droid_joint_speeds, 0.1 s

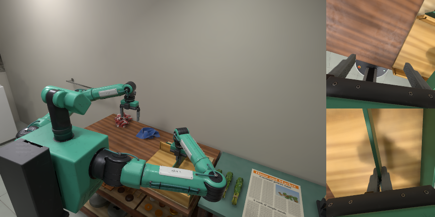R joints 69 76 -68 117 -94 94 -132, 482 -415 126, 0 0 -100, -15 -99 0, 5. L joints 101 11 -76 88 -79 106 -100, 545 -36 325, 0 0 -100, 0 -100 0, 110. Torso joints 607. Base. Camera -439 -625 912, 86 31 -41, 36 -93 5

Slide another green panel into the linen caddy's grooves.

[-0.02, 0.00, -0.01, -0.01, -0.01, -0.02, -0.01, 1.00, 0.00, 0.00, 0.00, 0.00, 0.00, 0.00, 0.00, 0.00, 0.000, 0.000, 0.000, 0.00]
